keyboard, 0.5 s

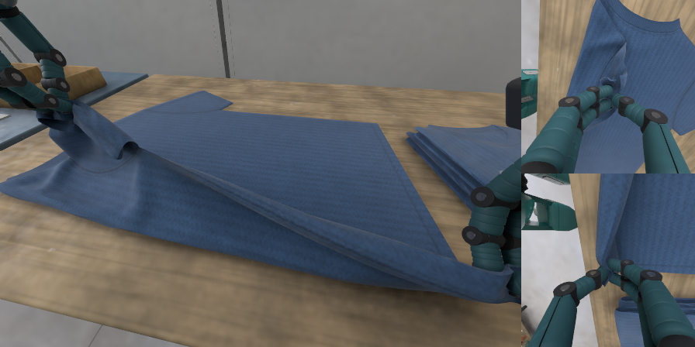R 195 144 40, -3 98 -21, 16 21 96, 0, tips 0 -7 145, 12 7 146, -12 7 146. L -271 93 226, 0 100 0, -10 0 100, 0, tips 0 12 145, 12 -2 146, -12 -2 146. Base. Head 22 45. Camera 226, 0 71 71, 100 0 0

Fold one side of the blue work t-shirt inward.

R> a2 s11 B 13 3 0.0
